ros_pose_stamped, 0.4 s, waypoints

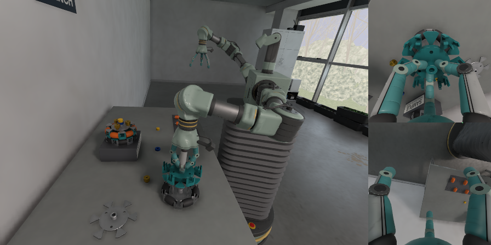R 450 -369 365, 0 0 -100, 0 100 0, 142, tips 0 -82 147, 71 41 147, -71 41 147. L 365 619 125, 2 3 -100, -11 99 3, 17, tips 0 20 145, 12 -6 145, -14 -7 145. Base. Camera 286 1110 513, 16 -90 -41, -98 -20 7
right_pose: {position: {x: 0.4501, y: -0.3694, z: 0.3654}, orientation: {x: 0.000, y: 1.000, z: -0.002, w: 0.001}}
right_gripper: {position: 0.1421}
right_thumb: {thumb_x: 0.0000, thumb_y: -0.0818, thumb_z: 0.1467}
right_index: {index_x: 0.0707, index_y: 0.0408, index_z: 0.1467}
right_middle: {middle_x: -0.0707, middle_y: 0.0408, middle_z: 0.1467}
left_pose: {position: {x: 0.3653, y: 0.6188, z: 0.1249}, orientation: {x: -0.057, y: 0.998, z: 0.014, w: 0.011}}
left_gripper: {position: 0.0170}
left_thumb: {thumb_x: 0.0000, thumb_y: 0.0205, thumb_z: 0.1450}
left_index: {index_x: 0.0120, index_y: -0.0061, index_z: 0.1446}
left_middle: {middle_x: -0.0137, middle_y: -0.0074, middle_z: 0.1454}
base: {forward: 0.0000, left: 0.0000, turn_left: 0.000}

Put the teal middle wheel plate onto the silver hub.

right_pose: {position: {x: 0.4500, y: -0.3697, z: 0.3654}, orientation: {x: 0.000, y: 1.000, z: -0.001, w: 0.001}}
left_pose: {position: {x: 0.3660, y: 0.6188, z: 0.1140}, orientation: {x: -0.057, y: 0.998, z: 0.015, w: 0.011}}
left_gripper: {position: 0.0022}
left_thumb: {thumb_x: 0.0000, thumb_y: 0.0082, thumb_z: 0.1393}
left_index: {index_x: -0.0036, index_y: 0.0015, index_z: 0.1349}
left_middle: {middle_x: 0.0037, middle_y: 0.0028, middle_z: 0.1347}
base: {forward: 0.0001, left: -0.0002, turn_left: 0.000}
